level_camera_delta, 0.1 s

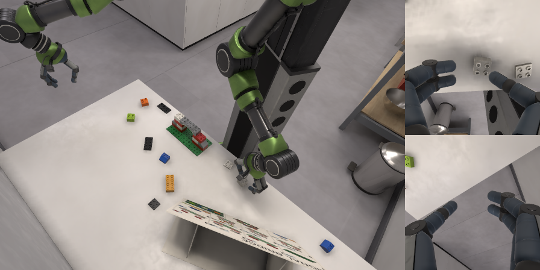R -448 666 712, 1 100 1, -94 1 -35, 46, tips 0 -33 146, 12 31 146, -12 31 146. L 254 817 411, 1 100 -3, -60 3 80, 44, tips 0 31 129, 12 -30 131, -12 -30 130. Base. Camera 1629, 9 80 60, 99 -11 0

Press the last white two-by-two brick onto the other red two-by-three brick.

R500500500t500500499i500500500m500500500 L498518519503500501499t500500500i500500500m500500500 B500500500
